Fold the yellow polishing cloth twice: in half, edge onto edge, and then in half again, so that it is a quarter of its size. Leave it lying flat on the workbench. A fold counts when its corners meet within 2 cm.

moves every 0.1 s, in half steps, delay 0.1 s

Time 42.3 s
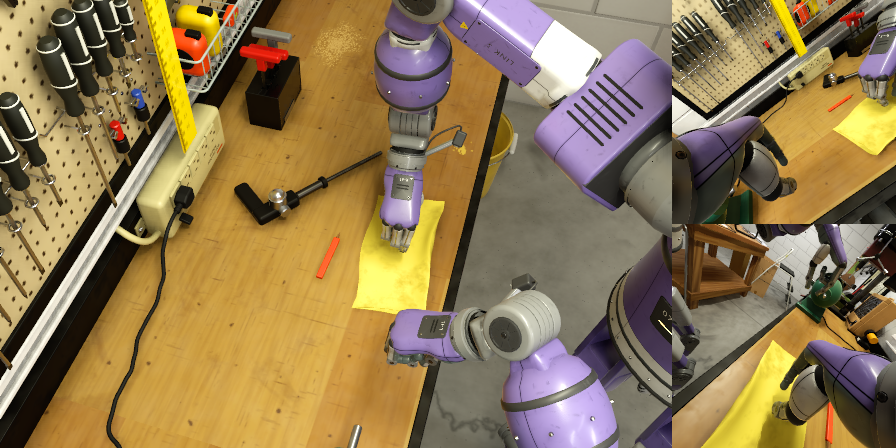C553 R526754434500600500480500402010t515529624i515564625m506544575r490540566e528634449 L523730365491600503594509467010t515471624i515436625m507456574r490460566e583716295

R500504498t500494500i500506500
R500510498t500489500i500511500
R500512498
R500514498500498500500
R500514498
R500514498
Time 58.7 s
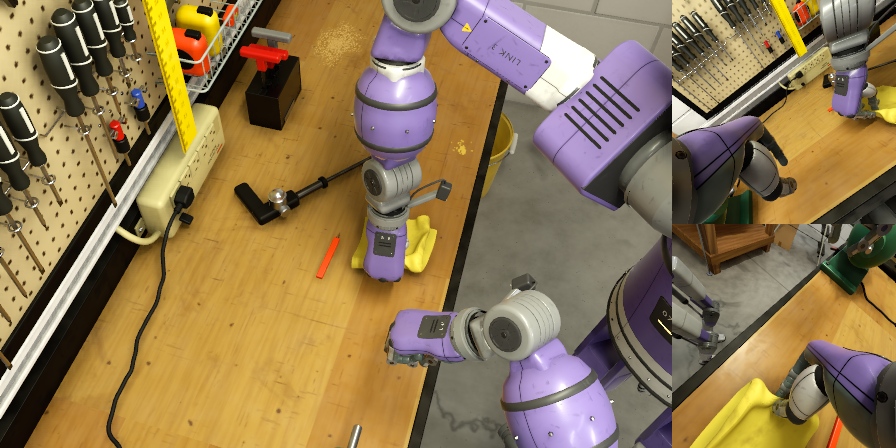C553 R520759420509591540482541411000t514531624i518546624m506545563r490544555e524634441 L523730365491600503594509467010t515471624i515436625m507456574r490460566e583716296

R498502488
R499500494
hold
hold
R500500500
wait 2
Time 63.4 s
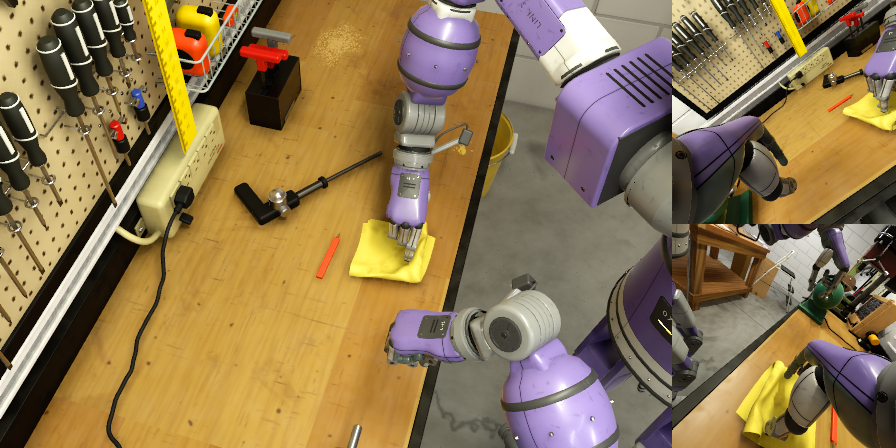C553 R529754434500600500480500402043t515507625i515586626m507543574r490540566e550637474 L523730365491600503594509467010t515471624i515436625m507456574r490460566e583716296

R510514499
R512514498
R514514498t500503500i500497500
R514514498t501508500i501492500m500500498r500500498
R512512498t501513499i501487499m500500497r500500497
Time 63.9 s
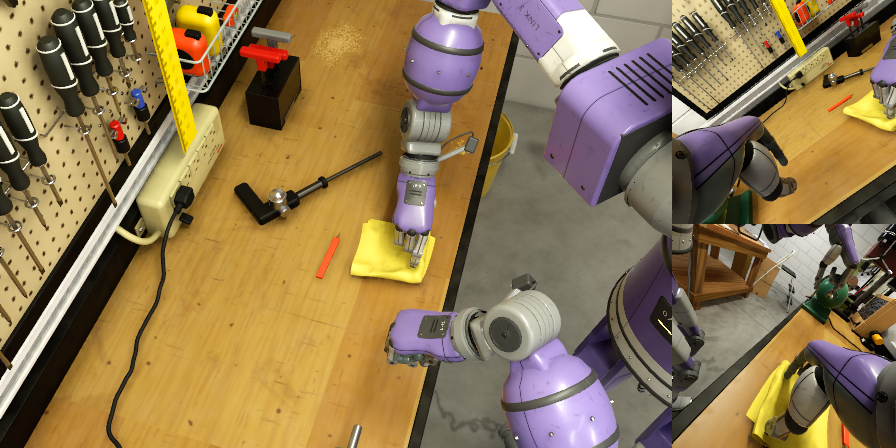C553 R532758433500600500480500402040t515508625i515585626m507543574r490540566e551641476 L523730365491600503594509467010t515471624i515436625m507456574r490460566e583716296

R510510497t501510499i501490499m500500497r500500497
R508508499t500507499i500494499m500500497r500500497
Ri500497500m500500497r500500497
R500502500i500499500m500500497r500500497
Rm500501498r500501498
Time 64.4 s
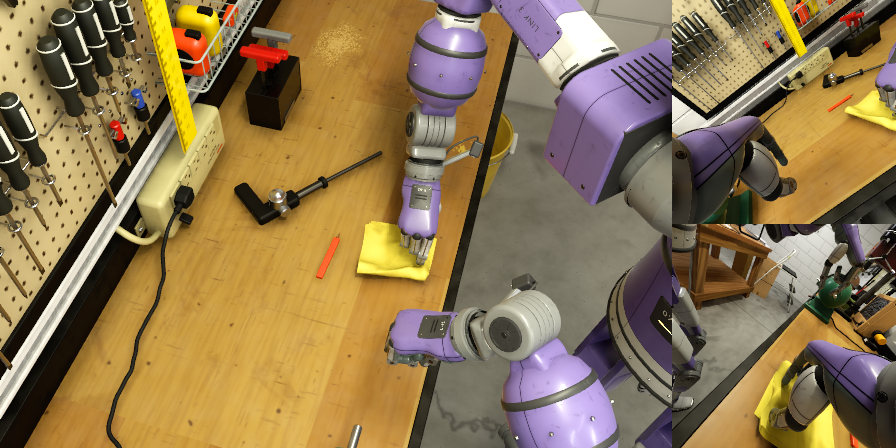C553 R534760433500600500480500402022t515520624i516572625m507543569r490540561e552643478 L523730365491600503594509467010t515471624i515436625m507456574r490460566e583716296

R500496500m500501500r500501500
R500486500m500500502r500501502
R498476500t500500501
R496468501m500500502r500500502
R492466501t499493501i499507501m500500505r500499504
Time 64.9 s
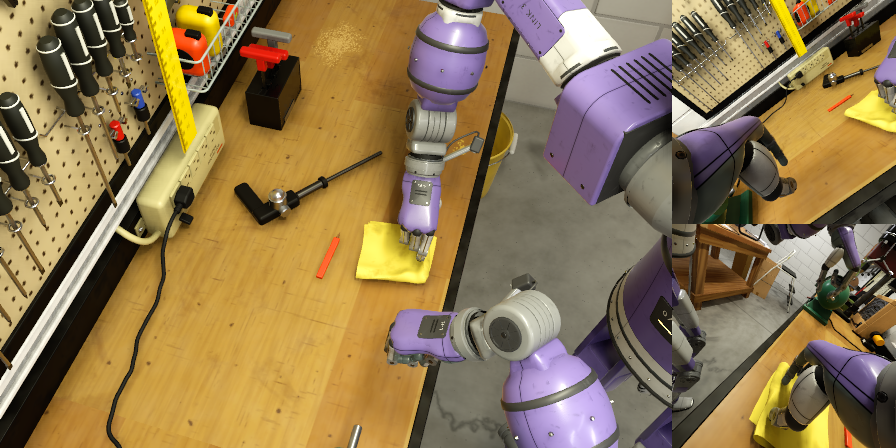C553 R533756433500600500480500402022t515521624i516572625m507543570r490541562e552641477 L523730365491600503594509467010t515471624i515436625m507456574r490460566e583716296

R490468501t500488500i500513501r500499504
R492478501t500488500i500512501
R496488501i500507500
hold
hold
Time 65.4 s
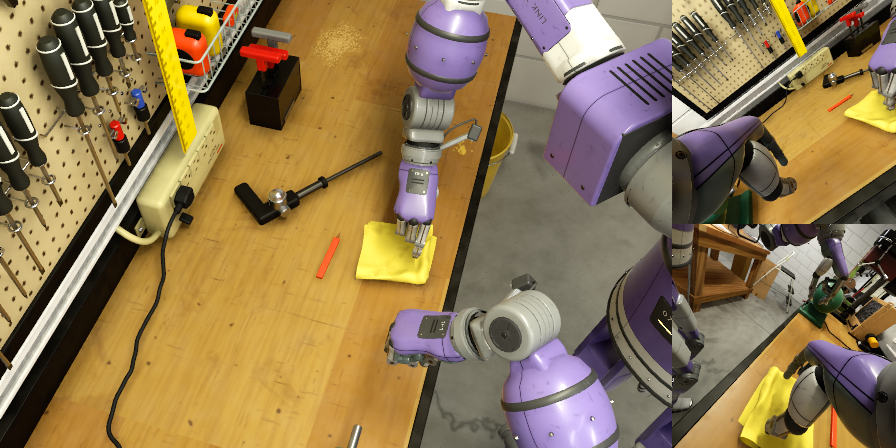C553 R532750433500600500480500402042t515508625i515586626m507544574r490540566e553634474 L523730365491600503594509467010t515471624i515436625m507456574r490460566e583716296

hold
hold
R503504522500502500500
R509506545
R514510567
R515516575e498506502
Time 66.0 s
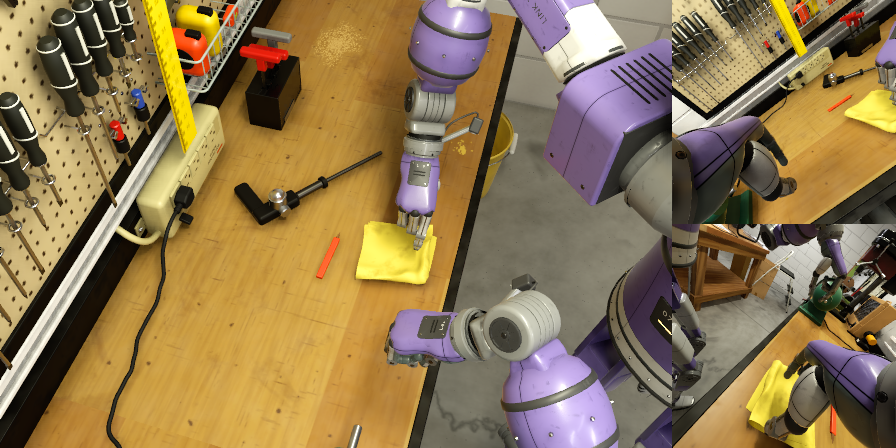C553 R533751440500600499479499402043t515507625i515586626m507544574r490540566e554633474 L523730365491600503594509467010t515471624i515436625m507456574r490460566e583716296

R515522571e495514505
R513526561e497520509
R510524539e500522510
R507524519e497520509
R505520505502500500500e499518508
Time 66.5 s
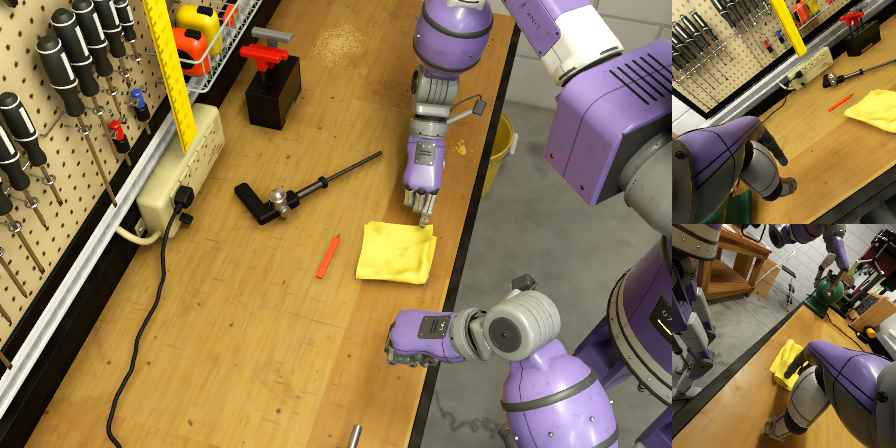C553 R537757454500600499479499402043t515507625i515586626m507544574r490540566e553637476 L523730365491600503594509467010t515471624i515436625m507456574r490460566e583716296

R508518499
R506512499
R504510499
R502504498
R503502493
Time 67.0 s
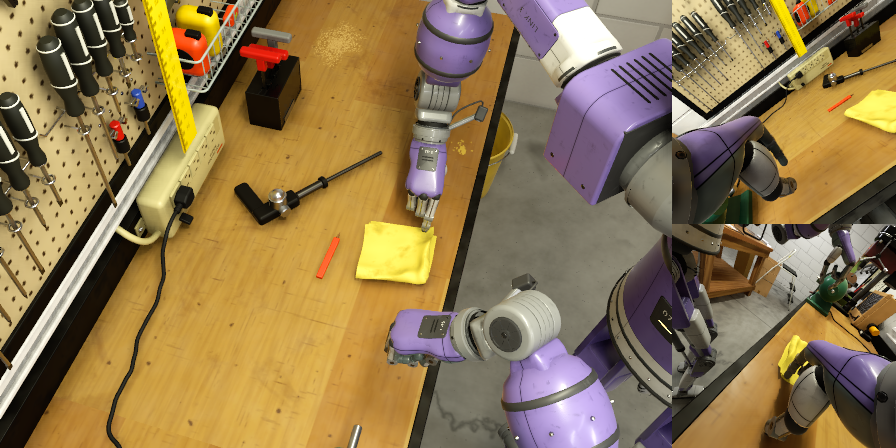C553 R538761454500600500479500402043t515507625i515586625m507544574r490540566e553641478 L523730365491600503594509467010t515471624i515436625m507456574r490460566e583716296

R503502491
R500502490
R501502492
R501502494i501502500
R499496496
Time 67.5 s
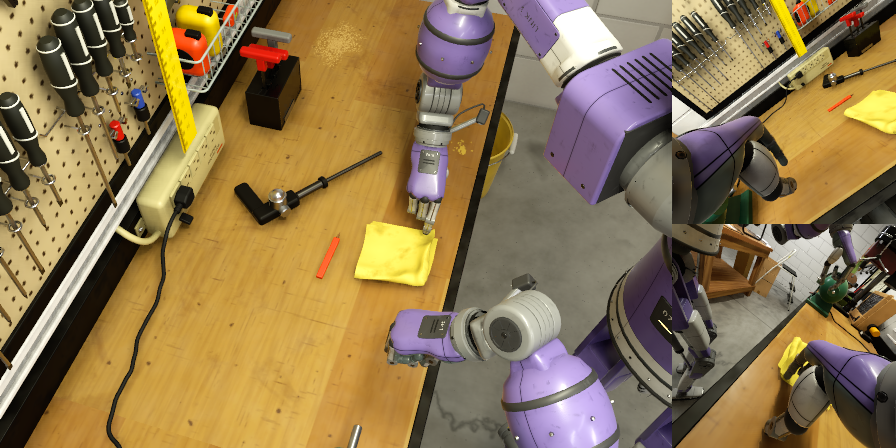C553 R539761453500600500479500402042t515507625i515585626m507544574r490540566e554641478 L523730365491600503594509467010t515471624i515436625m507456574r490460566e583716296

R500490498
R500478498
R498468498
R495462495
R493462493i499499500
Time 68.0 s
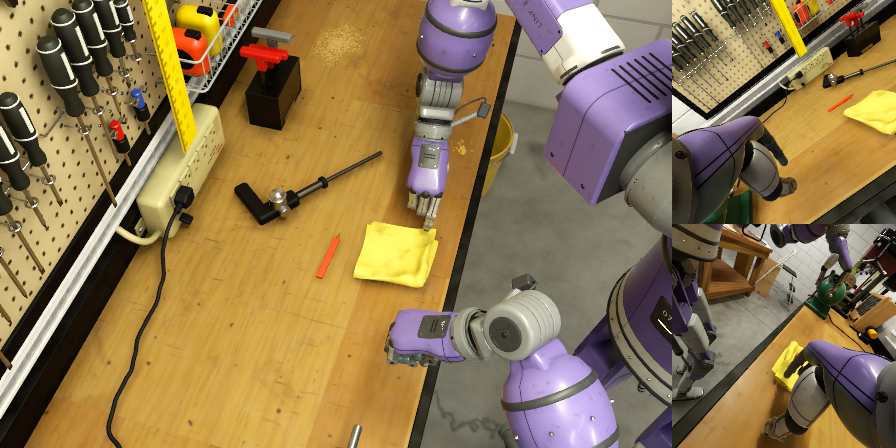C553 R538755452500600500479500402043t515507625i516587626m507544574r490540566e554637476 L523730365491600503594509467010t515471624i515436625m507456574r490460566e583716296

R493474493
R495486495
R498494498
hold
hold
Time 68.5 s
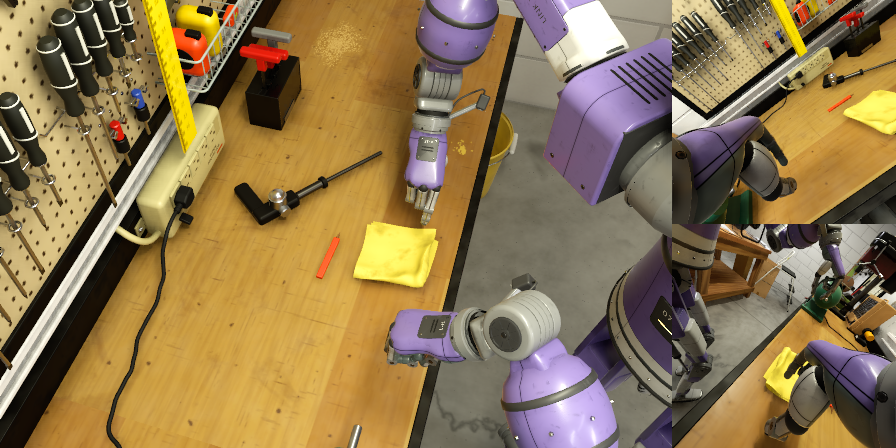C553 R537750451500600500479500402043t515507625i515586625m507544574r490540566e555631473 L523730365491600503594509467010t515471624i515436625m507456574r490460566e583716296

hold
R503504493500498500500t500504500i500495500
R504506485500494500500t500510500i500489500
R503506479500492500500t500510500i500489500
R503508477500492500500t500510500i500488500
R504510475500492500500t500509500i501488500
R506510473500490500500t500509500i500494500
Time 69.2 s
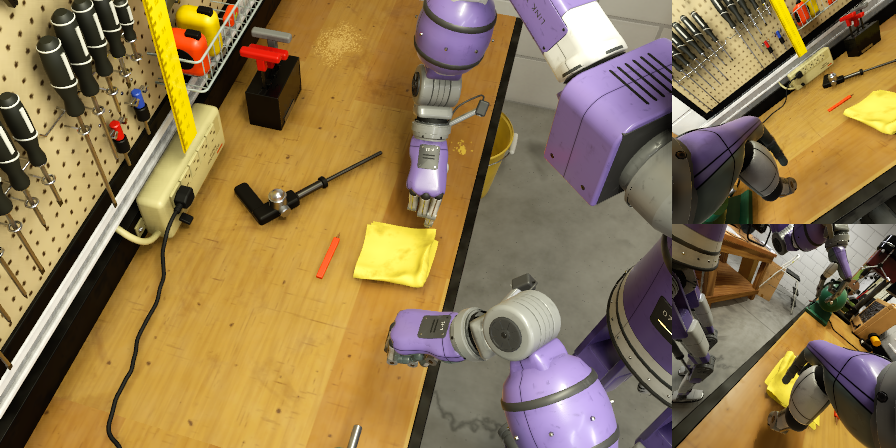C553 R538752446500600500485500401024t515519625i515572626m507544574r490540566e553633474 L523730365491600503594509467010t515471624i515436625m507456574r490460566e583716296

R506510473500490500500t500503500
R504510473500490500500t500509498i501488497m500500499r500500499
R505508477500492500500t500502500i500497500m499500500r500500501
R503506481500494500500t500505499i500496499r499500500
R502504486498494500500t501516495i502487495m500500498r500500498
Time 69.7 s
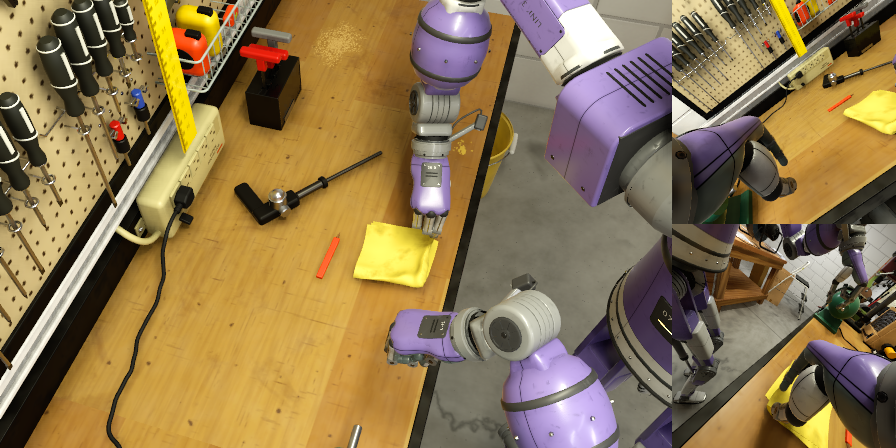C553 R539754440500600500493500400008t515529624i516560624m506543574r490540566e551635474 L523730365491600503594509467010t515471624i515436625m507456574r490460566e583716296

R502504490t500502500i500499500m501500500r500500499
R501504494500498500500t500496501i499506502m500500501r501500501
R499502496i498511503m500500501
Rr500500501
hold
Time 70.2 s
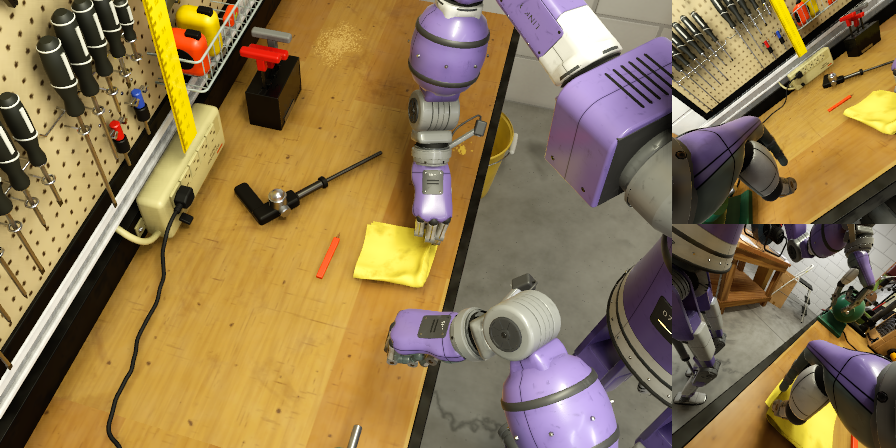C553 R539755437500600500496500400009t515529624i515563625m506544574r490540566e550636474 L523730365491600503594509467010t515471624i515436625m507456574r490460566e583716296

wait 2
Rt500497500i500503500
R500506500
R500514500
R500520500
R500520500
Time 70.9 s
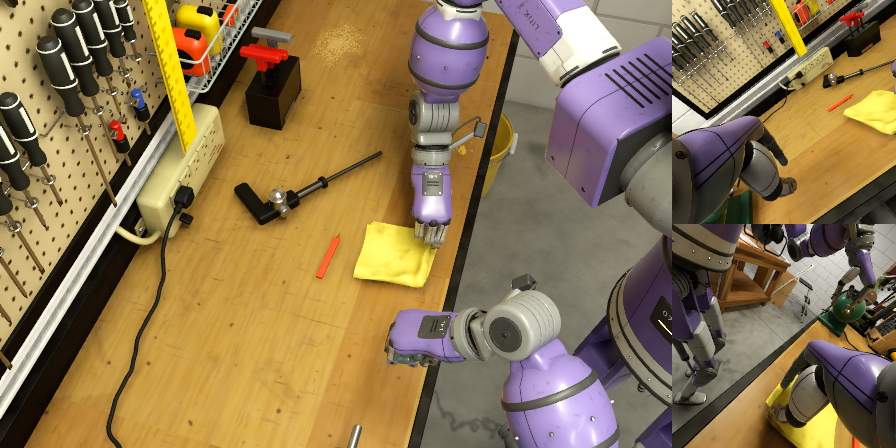C553 R539757437500600500496500400014t515526624i515567625m506544574r490540566e550639475 L523730365491600503594509467010t515471624i515436625m507456574r490460566e583716296

R500518500
R500518500
R500512500
R500506500t500502500i500498500
Rt500507499i501493498m500500498r500500498
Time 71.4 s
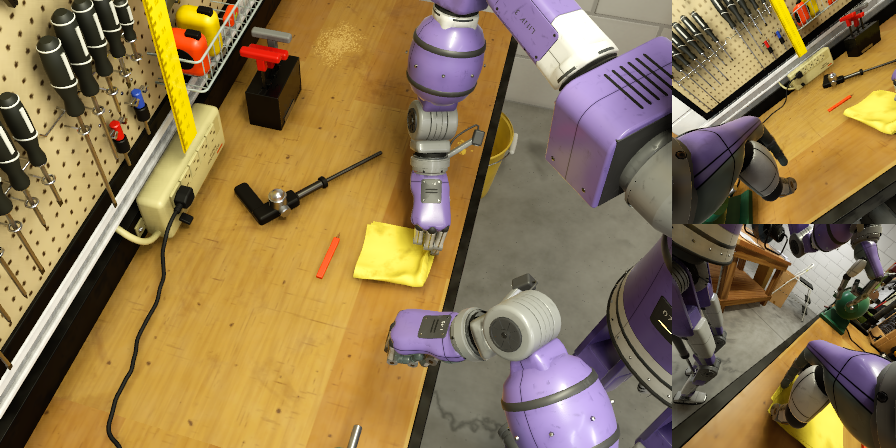C553 R539761437500600500496500400014t515526624i515567625m506544574r490540566e550642476 L523730365491600503594509467010t515471624i515436625m507456574r490460566e583716296

R500504502t501513497i502487496m500500497r500500497
Rm500500497r500500497
R500502498t500506499i500495499m500500497r500500497
Rt500499501i499502502m500500497r500500497
Rt500497501i499504502m500500497r500500497
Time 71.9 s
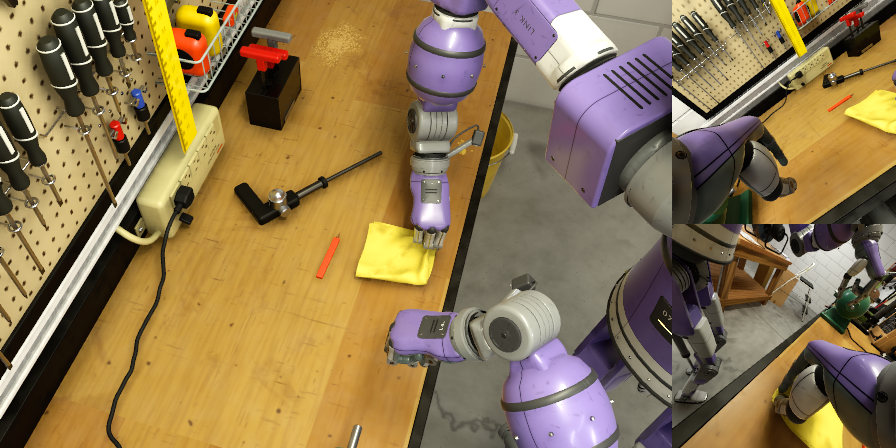C553 R539761437500600500496500400000t516537621i517555622m507544571r490540563e550642476 L523730365491600503594509467010t515471624i515436625m507456574r490460566e583716296

R500500500t499497502m500500497r500500497
Ri499503501r500501499
Rt499497501i499503501m499500500
Rm500500502r500501502
Rm500500503r500500502
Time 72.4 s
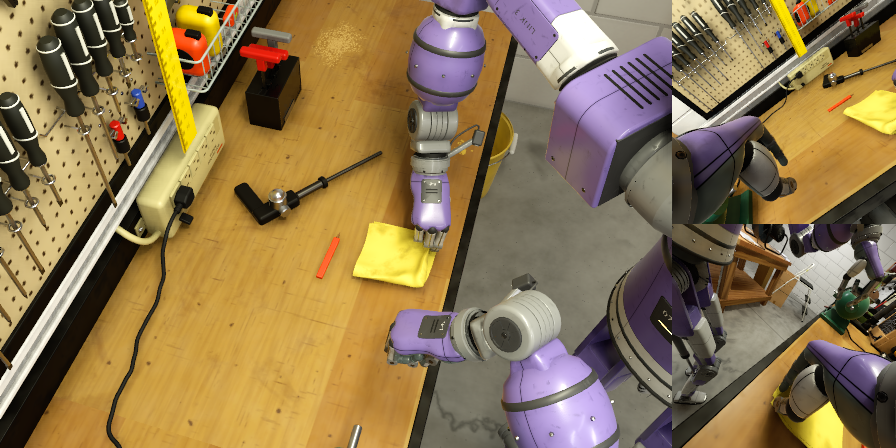C553 R539761437500600500496500400002t515535623i516559624m506544568r490541560e550642476 L523730365491600503594509467010t515471624i515436625m507456574r490460566e583716296

Rm500500503r500500503
Ri500501501 Lt500501500i500499500
R500496500t500495501i500504501m500500502 Lt500507500i500493500
R500486500t499488502i499512502m500500502r500499502 Lt500512500i500488500
R500470500t500481501i499519500m500500502r500499503 Lt500515500i500484500
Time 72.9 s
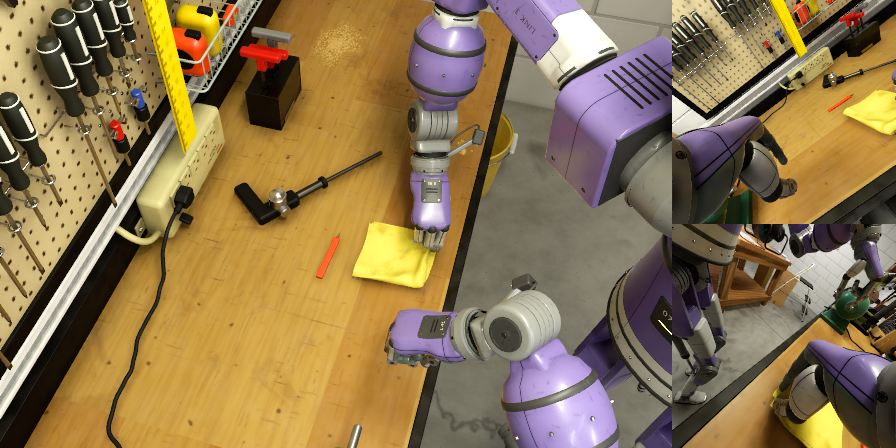C553 R539760437500600500496500400010t515529624i516564626m506544572r490541563e550641475 L523730365491600503594509467019t515477624i515429625m507456575r490460566e583716296

R500458502t500482500i499517500m500500502 Lt500511500i500489500
R499446508500504500500m500500502
R499432520500510500500t500495500
R497422535500516500500
R497420547500520500500
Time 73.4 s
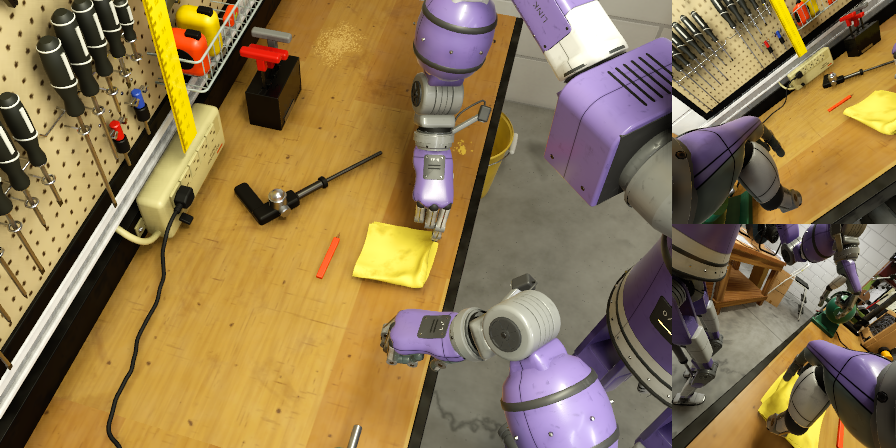C553 R539746440500600500491500400036t515512624i515581625m506543574r490540566e553629471 L523730365491600503594509467036t515488624i515418625m507456575r490460566e583716296

R496426551500522500500
R495440547500522500500
R496458537500518500500
R498474525500512500500
R498486514
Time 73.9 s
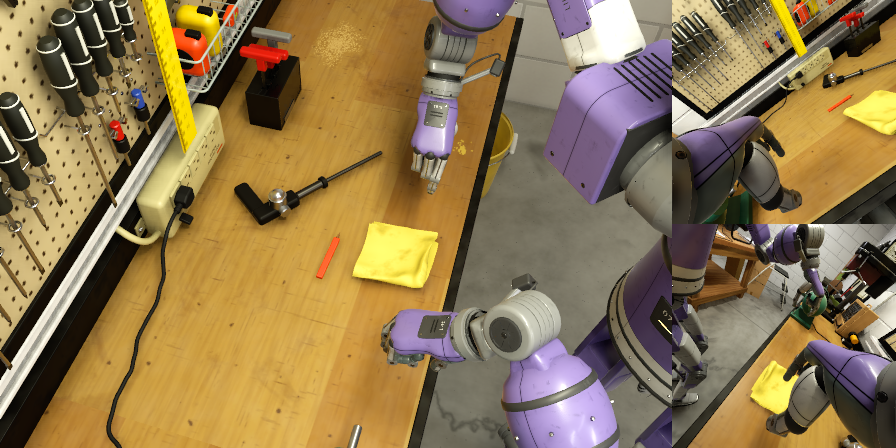C553 R538730452499600500473500404036t515512624i515581625m506544574r490540566e562614464 L523730365491600503594509467036t515488624i515418625m507456575r490460566e583716296

hold
hold
R500502498498502500500t500502500i500499500
R500512484494506501500t500508500i500494500
R499526466490510501500t500513500i500488500
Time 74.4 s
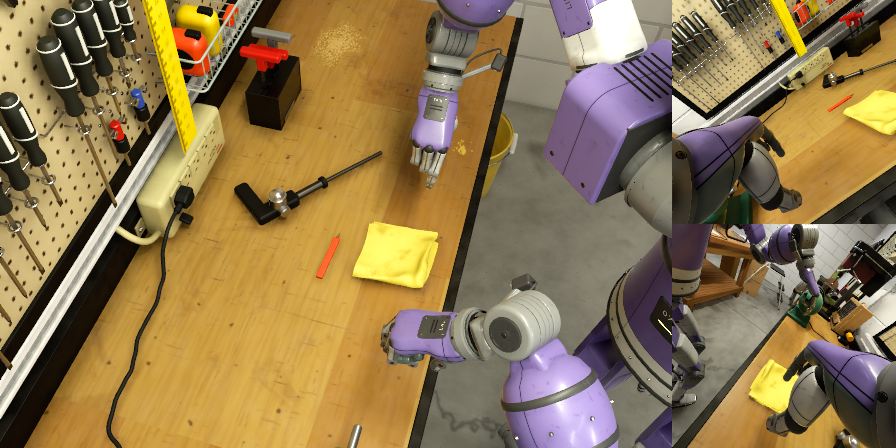C553 R538729452499600499471499404034t515513624i515581626m506544574r490540566e563613463 L523730365491600503594509467036t515488624i515418625m507456575r490460566e583716296

R497540452488516504500t500502500i500499500
R495550442485520506500t500501500i500499500m500500499r500500499
R497554440485520506500t500502500i500496500m500500501r500500501
R498554444487518506500
R496552448489514506500t500505500m500500501r500500501
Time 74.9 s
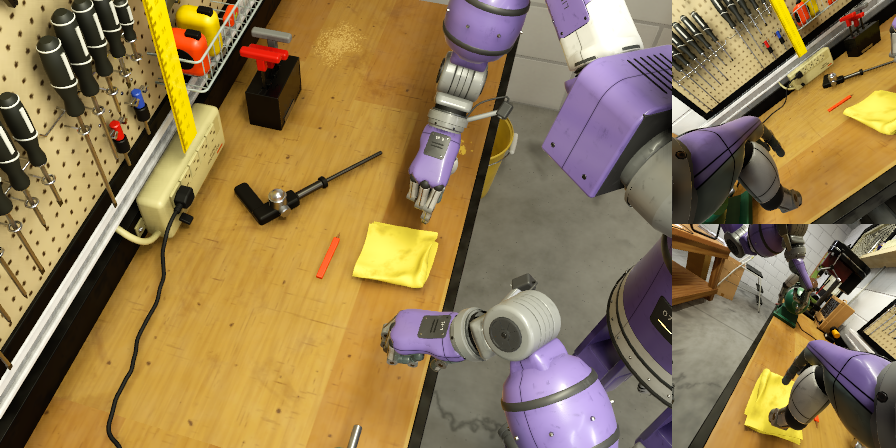C553 R537741438494599488457486411022t515521625i515572626m507543574r490540566e567625475 L523730365491600503594509467036t515488624i515418625m507456575r490460566e583716296

R497550456491512505500i500497499m500500499r500500499
R498546462492510503500i500499500m499500500r500500499
R500536472494506503500
R499526482496504503500
R498520488
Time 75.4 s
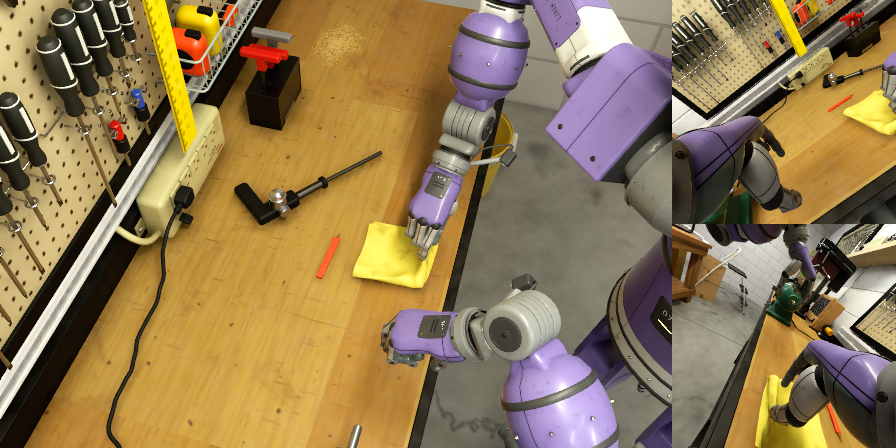C553 R536753428489598481450478417017t515524625i515569626m506543574r490540566e569645485 L523730365491600503594509467036t515488624i515418625m507456575r490460566e583716296

R499512494500502500500
R500506498
R500502498
hold
hold
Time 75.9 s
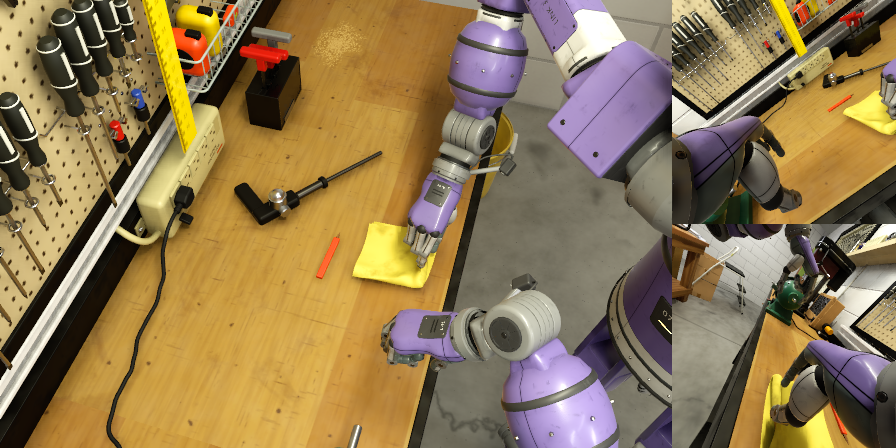C553 R535755426488597481449477417017t515524625i515569626m506543574r490540566e569649486 L523730365491600503594509467036t515488624i515418625m507456575r490460566e583716296

hold
R500504502t500497500i500503500
R500508502
R500512500498500500500
R498512500
R498514500
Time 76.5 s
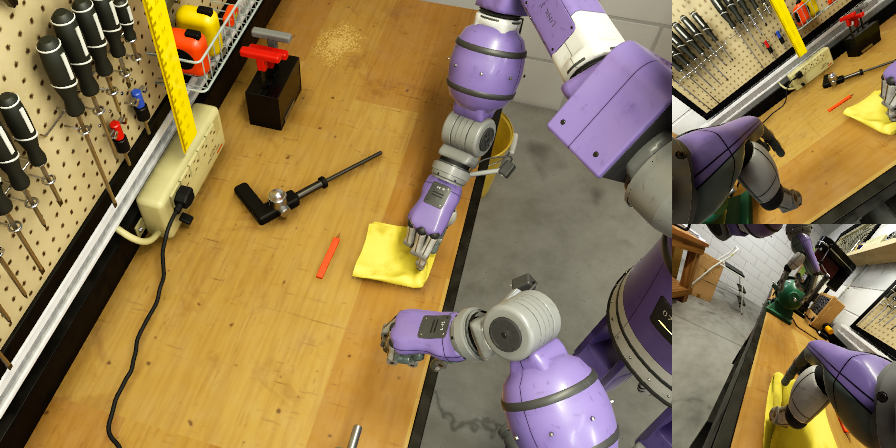C553 R535757426488597480449477417021t515522625i515572626m506543575r490540566e568651487 L523730365491600503594509467036t515488624i515418625m507456575r490460566e583716296

R500514502
R500510500
R500506500
R500504500
R500502500
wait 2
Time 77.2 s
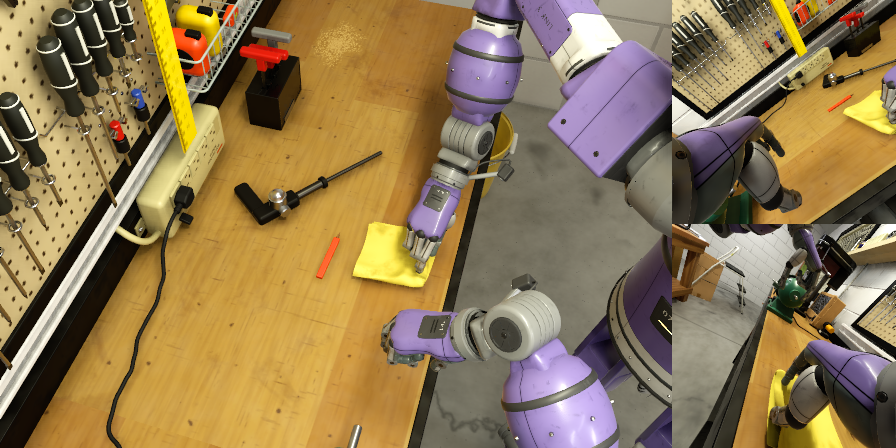C553 R535759427488597480449477417020t515522624i515572626m506543575r490540566e567652487 L523730365491600503594509467036t515488624i515418625m507456575r490460566e583716296

R499502494504496499500t501494500i500504500
R497502490508492497500t501489500i500507500
R497504490510490497500t501488500
R499504492510490497500t501489500m501500500
R499504494509490495500
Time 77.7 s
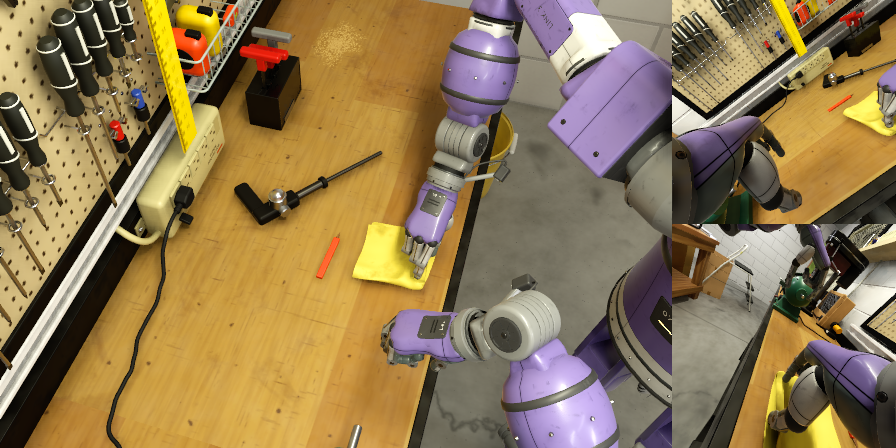C553 R535759425491599485453483413030t515516624i515579626m506543575r490540566e566653486 L523730365491600503594509467036t515488624i515418625m507456575r490460566e583716296

R499504494509492495500t500493500
R499504496508494497500
R500502498
R500502498502500500500t500498500
Rt500499500
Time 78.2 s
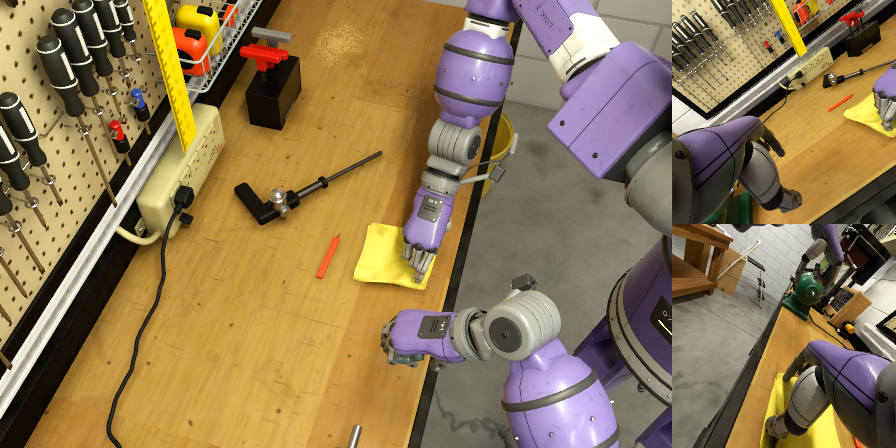C553 R535760424495600491457490410037t515509624i515579626m507543575r490540566e565653486 L523730365491600503594509467036t515488624i515418625m507456575r490460566e583716296

Rt500501500
Ri500498499
Rm500500499
R500502498502500500500t500502500i500500499
R497504496504500497500i500503500
R496504499508500497500i500505500
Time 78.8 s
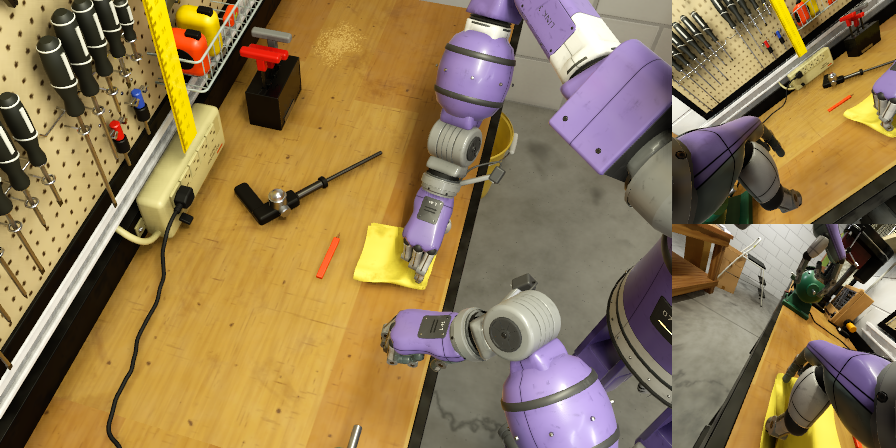C553 R535760423496600493457492410036t515510624i515578625m507543574r490540566e566654487 L523730365491600503594509467036t515488624i515418625m507456575r490460566e583716296

R497506496510500497500i500504501m500500501
R499504496508500497500
hold
Rt500502501e504506501
hold
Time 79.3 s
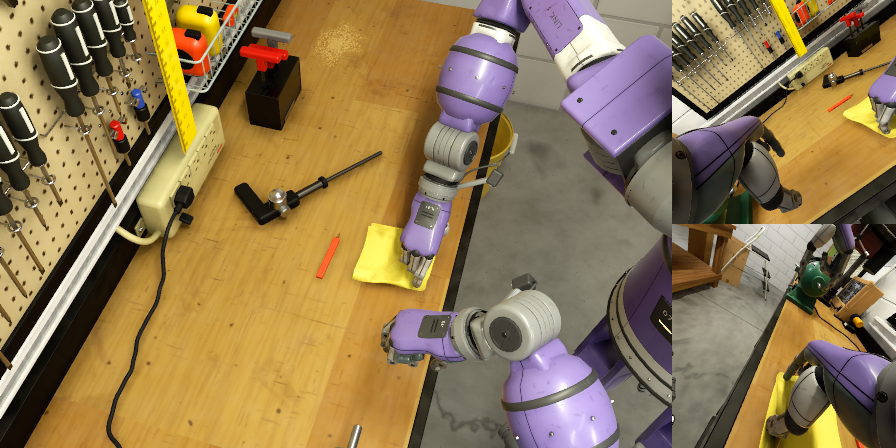C553 R534761423499600499457498410037t515511624i515582626m507543575r490540566e571659489 L523730365491600503594509467036t515488624i515418625m507456575r490460566e583716296

R500492500
R500482500i500501500
R500470502
R503464508t500499500
R504466514
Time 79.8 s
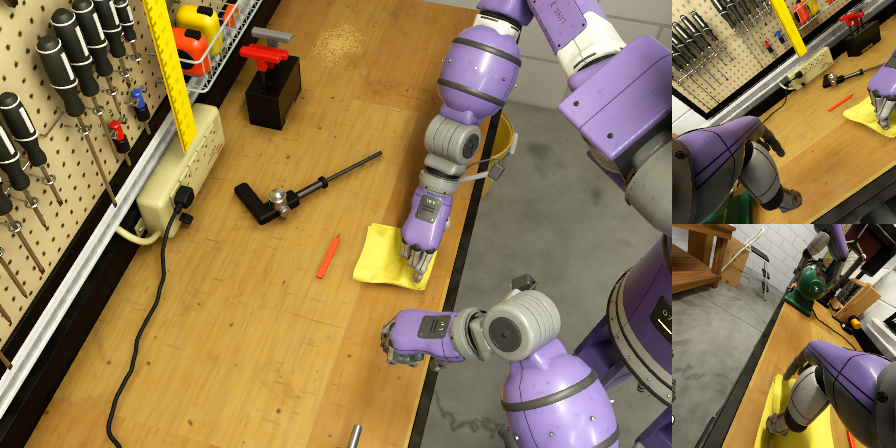C553 R535756424499600498457498410036t515512625i515583626m507543575r490540566e572656489 L523730365491600503594509467036t515488624i515418625m507456575r490460566e583716296

R500474516
R500484512i500499500
R501492506
hold
hold
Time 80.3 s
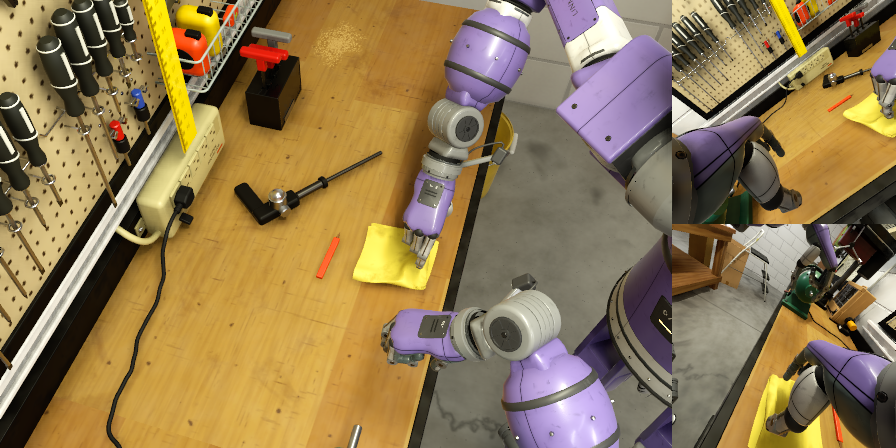C553 R535751427498600498457498410036t515511625i515582626m507543575r490540566e577650489 L523730365491600503594509467036t515488624i515418625m507456575r490460566e583716296

hold
R506498523506496497500
R511498549511492494500
R516502566509494495500
R520508576
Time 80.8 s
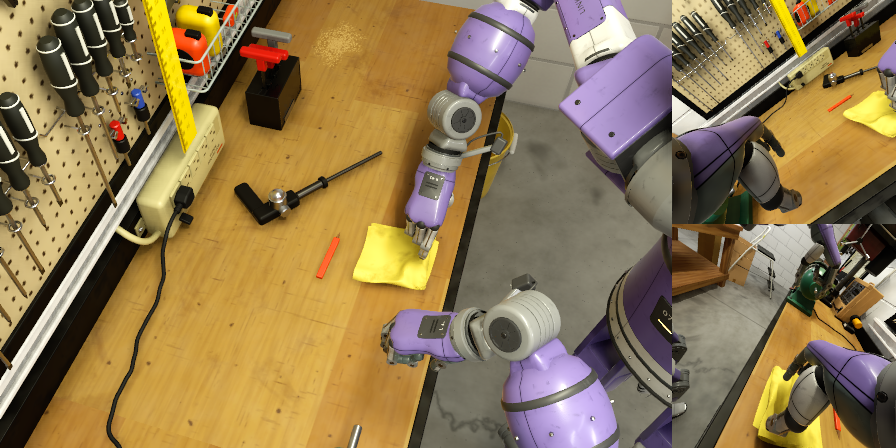C553 R537751433501600503460503408036t515511625i515582626m507543575r490540566e582650489 L523730365491600503594509467036t515488624i515418625m507456575r490460566e583716296

R519516570
R517522560
R513526543
R508524523
R505522509
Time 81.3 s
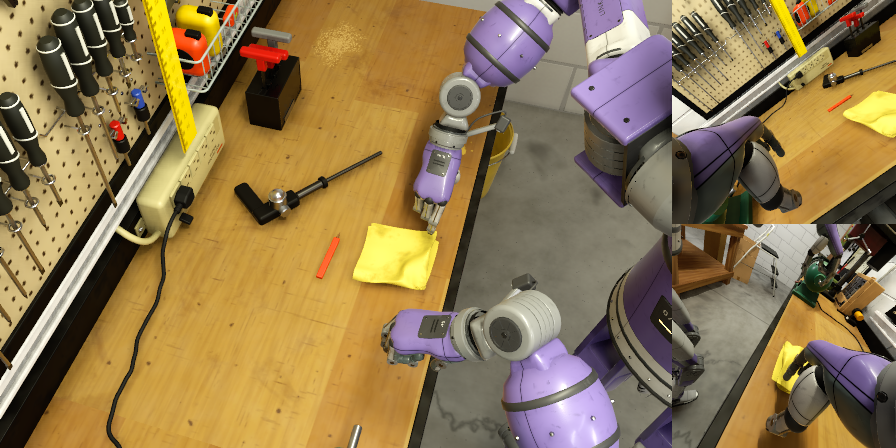C553 R542756449502600504460504408036t515511625i515582626m507543575r490540566e597656490 L523730365491600503594509467036t515488624i515418625m507456575r490460566e583716296

R506518501500500500500
R508516499
R506514499
R504508499
R502504500
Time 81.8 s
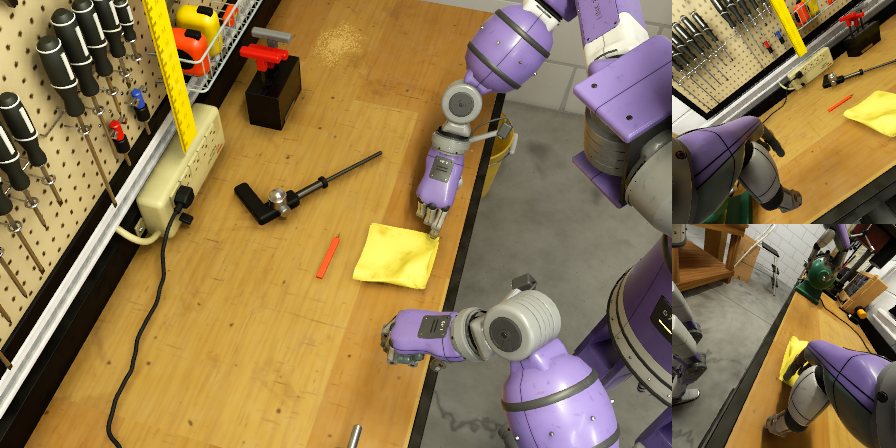C553 R543760449502600503460504408036t515511625i515582626m507543575r490540566e596658491 L523730365491600503594509467036t515488624i515418625m507456575r490460566e583716296

Ri500501500
R502502502
R502494502
R500488500
R500490500
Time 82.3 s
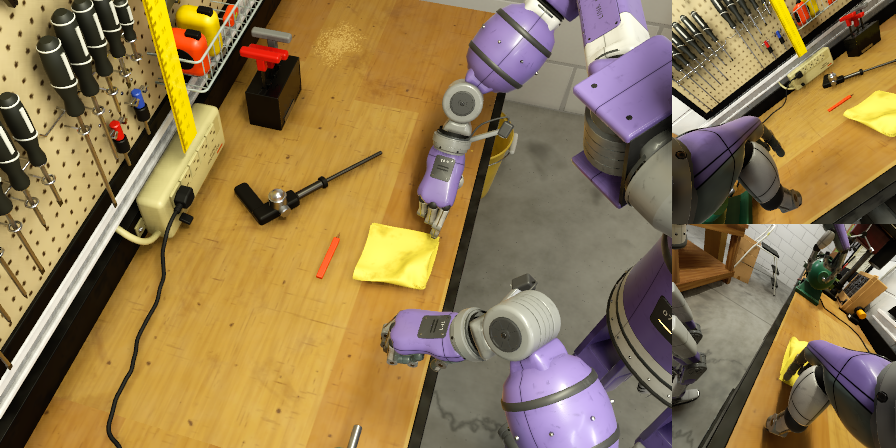C553 R544759449502600503460504408037t515511625i515583625m507543575r490540566e597658490 L523730365491600503594509467036t515488624i515418625m507456575r490460566e583716296

R500494500
hold
R500500500
R500496500
R498476502
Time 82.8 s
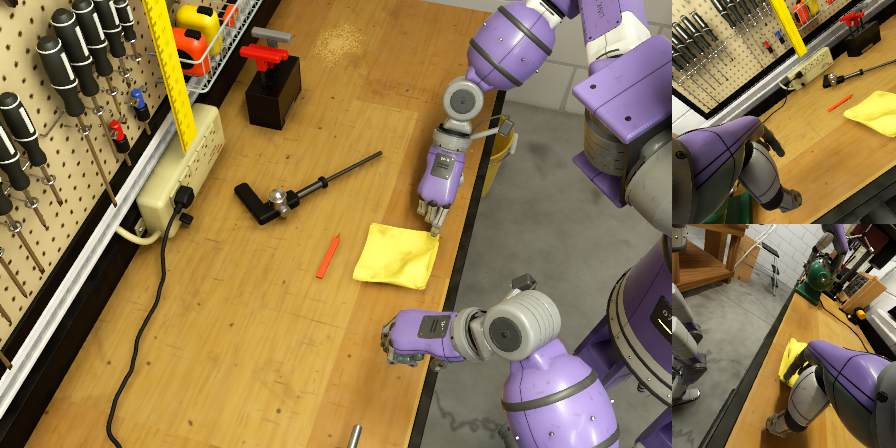C553 R544758449502600504460504408037t515511625i515583625m507543575r490540566e597657490 L523730365491600503594509467036t515488624i515418625m507456575r490460566e583716296

R499452504
R497430509
R492418513
R491414518500502500500
R491420522
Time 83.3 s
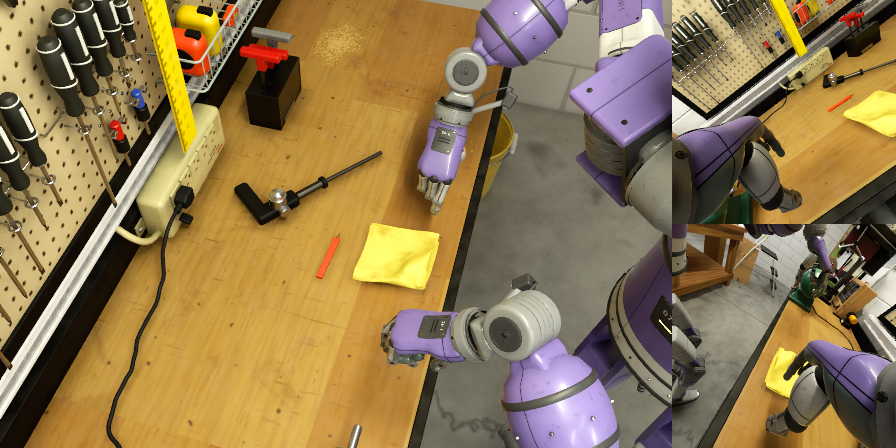C553 R542742451502600504460504408037t515511625i515583625m507543575r490540566e604651488 L523730365491600503594509467036t515488624i515418625m507456575r490460566e583716296

R491436520
R491452518
R494470511
R497484507
hold
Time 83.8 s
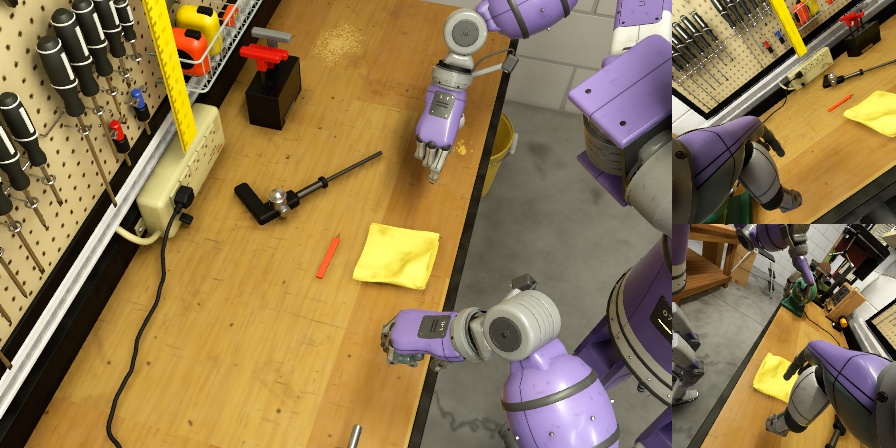C553 R541728455502600504460504409037t515511625i515583625m507543575r490540566e611646485 L523730365491600503594509467036t515488624i515418625m507456575r490460566e583716296

hold
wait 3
R500500502
hold
hold
hold
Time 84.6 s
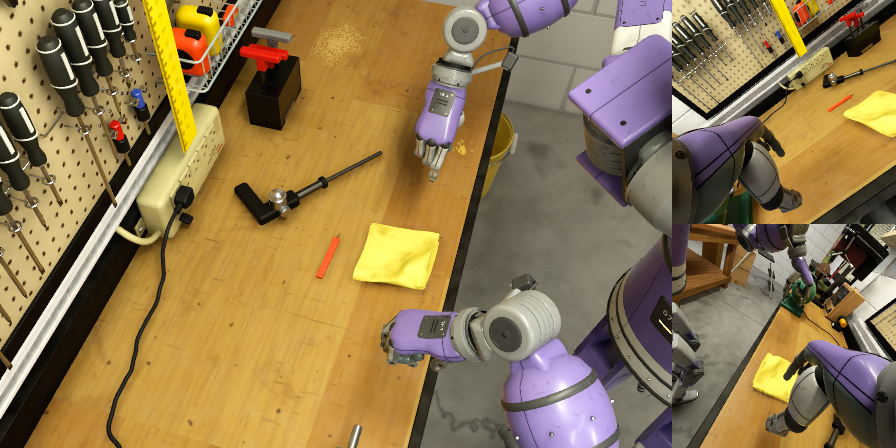C553 R541728456502600504460504409037t515511625i515583625m507543575r490540566e611646485 L523730365491600503594509467036t515488624i515418625m507456575r490460566e583716296

hold
hold
hold
hold
hold
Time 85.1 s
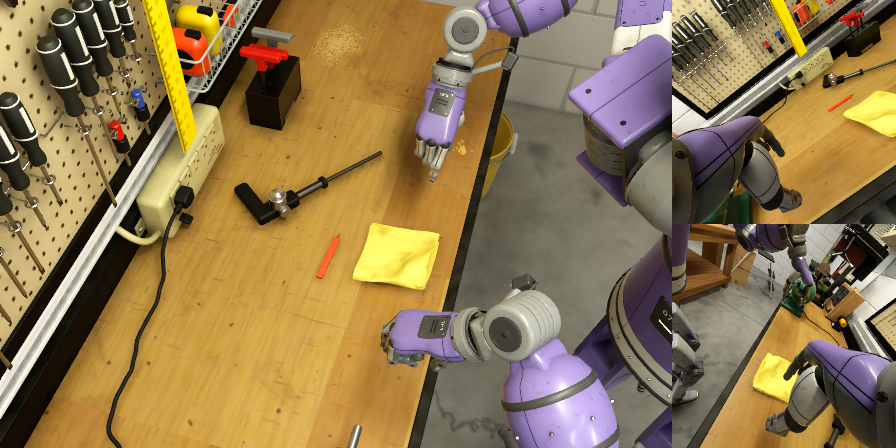C553 R541728456502600504460504409037t515511625i515583625m507543575r490540566e611646485 L523730365491600503594509467036t515488624i515418625m507456575r490460566e583716296

hold
hold
hold
hold
hold
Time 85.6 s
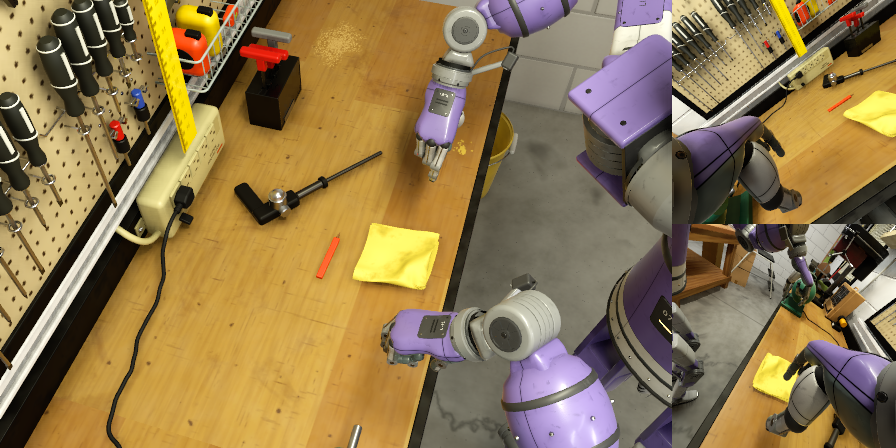C553 R541728456502600504460504409037t515511625i515583625m507543575r490540566e611646485 L523730365491600503594509467036t515488624i515418625m507456575r490460566e583716296

done
